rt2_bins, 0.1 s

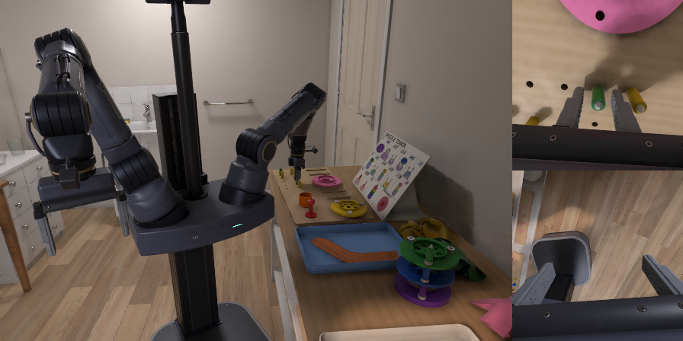R 409 -344 1099, 0 0 -100, 0 -100 0, 110. L -234 597 798, 0 0 -100, 91 -40 0, 34. Base. Camera 1019 -336 1410, -82 46 -34, 50 87 -3

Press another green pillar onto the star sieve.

0 128 128 128 128 128 128 0 128 128 128 128 128 128 254 128 128 128
